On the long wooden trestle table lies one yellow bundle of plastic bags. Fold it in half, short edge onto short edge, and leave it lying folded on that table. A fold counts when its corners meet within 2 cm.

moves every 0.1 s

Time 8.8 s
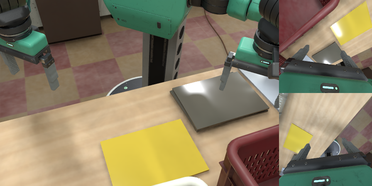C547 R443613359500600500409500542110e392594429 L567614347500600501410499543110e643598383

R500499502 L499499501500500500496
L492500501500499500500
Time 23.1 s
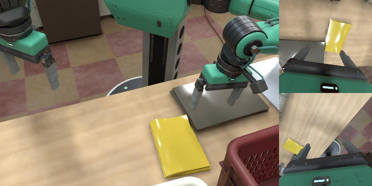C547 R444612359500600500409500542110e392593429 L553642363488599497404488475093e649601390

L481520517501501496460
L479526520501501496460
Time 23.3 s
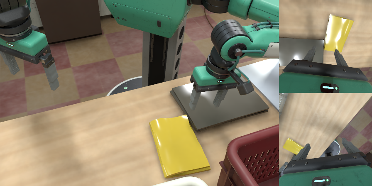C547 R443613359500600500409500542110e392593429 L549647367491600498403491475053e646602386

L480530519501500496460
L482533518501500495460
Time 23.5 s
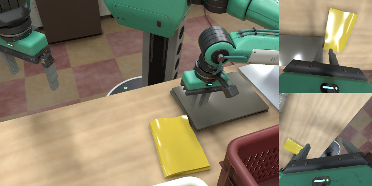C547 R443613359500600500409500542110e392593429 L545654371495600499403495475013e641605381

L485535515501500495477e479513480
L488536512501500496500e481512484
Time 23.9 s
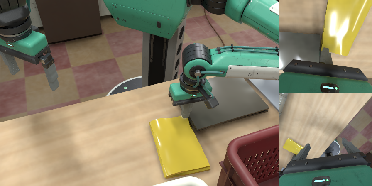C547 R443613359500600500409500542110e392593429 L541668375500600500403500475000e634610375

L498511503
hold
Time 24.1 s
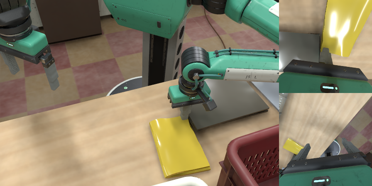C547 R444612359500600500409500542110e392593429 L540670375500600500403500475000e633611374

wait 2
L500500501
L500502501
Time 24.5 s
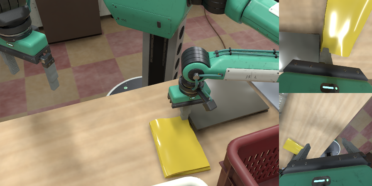C547 R443613359500600500409500542110e392593429 L540670375500600500403500475000e634611375

L500504501
L499505501
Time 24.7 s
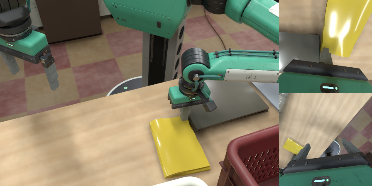C547 R443613359500600500409500542110e392593429 L541671375500600500403500475000e634612375

L499505501
L500504501
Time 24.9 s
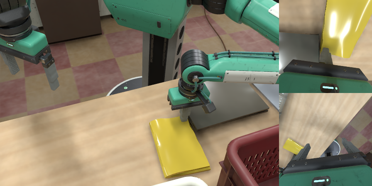C547 R443613359500600500409500542110e392593429 L540672375500600500403500475000e633612375

L500503501
L500503501
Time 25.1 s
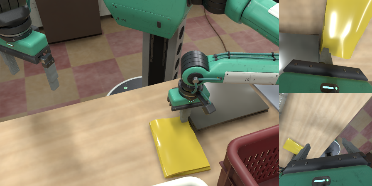C547 R444613359500600500409500542110e392593429 L540673375500600500403500475000e633612375

L499503501
L499503501
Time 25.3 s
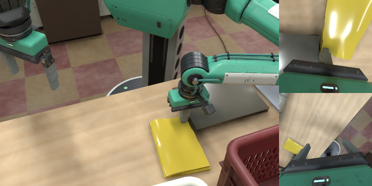C547 R444613359500600500409500542110e392593429 L540674375500600500403500475000e633613375

L500502501
L500502501
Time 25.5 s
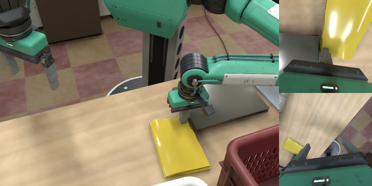C547 R444613359500600500409500542110e392593429 L540675375500600500403500475000e633613375

L499502501
L497501501
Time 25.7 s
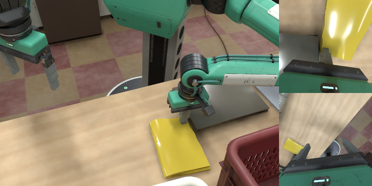C547 R444613359500600500409500542110e392593429 L540675375500600500403500475000e633613375

L496500500
hold
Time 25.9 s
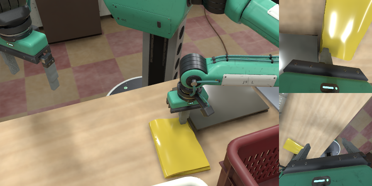C547 R444612359500600500409500542110e392593429 L540675375500600500403500475000e633613374

hold
hold
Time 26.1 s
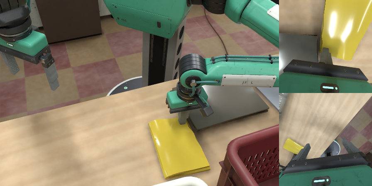C547 R443613359500600500409500542110e392593429 L540675375500600500403500475000e632613374

L500490501
L501478502500500500536
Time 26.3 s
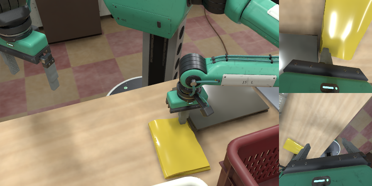C547 R444613359500600500409500542110e392594429 L540674375500600500403500475000e632613374

L502464502
L504455502500500499540
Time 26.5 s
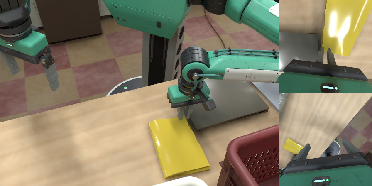C547 R444613359500600500409500542110e392593429 L540667375499600500403499475023e633611374

L507450503500500499540
L509453504500500500540e506480504
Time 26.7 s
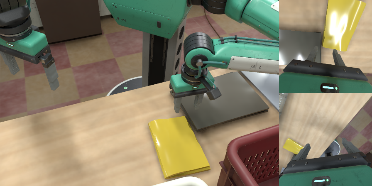C547 R443613359500600500409500542110e392593429 L541656375500600500403500475062e634607375

L509460503500500500540
L507469503500500499528
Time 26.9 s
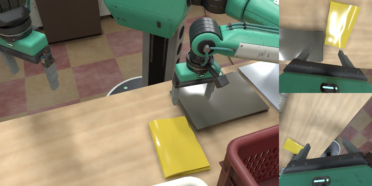C547 R444612359500600500409500542110e392593429 L543647376499600500403499475102e636603376

L504483502
L501493501
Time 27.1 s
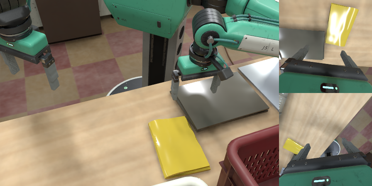C547 R444613359500600500409500542110e392593429 L544643376500600500403500475109e636602376

hold
hold
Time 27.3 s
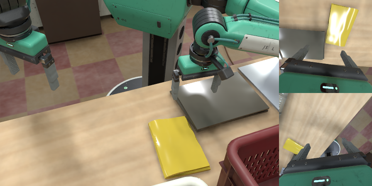C547 R443613359500600500409500542110e392593429 L544643376500600500403500475109e636602376

hold
hold
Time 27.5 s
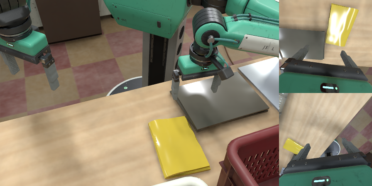C547 R444613359500600500409500542110e392593429 L544643376500600500403500475109e636602376

hold
hold
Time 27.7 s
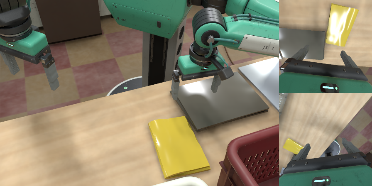C547 R444613359500600500409500542110e392593429 L544643376500600500403500475109e636602376

hold
hold
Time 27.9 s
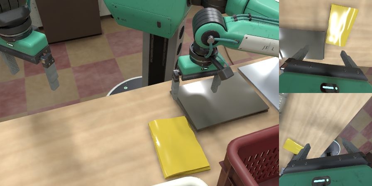C547 R444613359500600500409500542110e392593429 L544643376500600500403500475109e636602376

done
